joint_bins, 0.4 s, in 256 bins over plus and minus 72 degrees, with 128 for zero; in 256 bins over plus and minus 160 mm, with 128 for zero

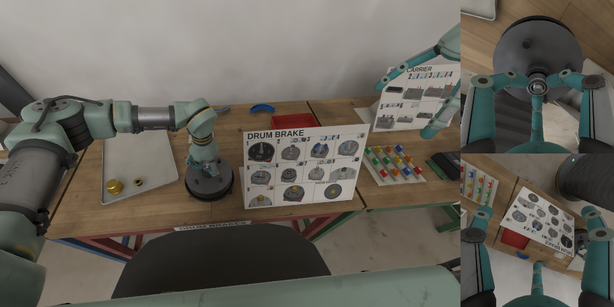R joints -10 122 25 109 -92 110 84, 363 -407 458, 0 0 -100, 0 100 0, 142, tips 0 -82 147, 71 41 147, -71 41 147. L joints 83 18 -100 97 -127 94 21, 473 40 130, -1 0 -100, 86 -51 -1, 29, tips 0 24 132, 19 -11 132, -19 -11 132. Torso joints 494. Base. Head -5 52. Camera 101 -9 682, 61 -5 -79, -9 -100 0

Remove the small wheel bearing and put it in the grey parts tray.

128 128 128 128 128 128 128 255 128 128 128 128 128 128 128 128 128 129 129 128 129 128 128 128 26 128 128 128 128 128 128 128 128 128 128 128 128 128 128 128
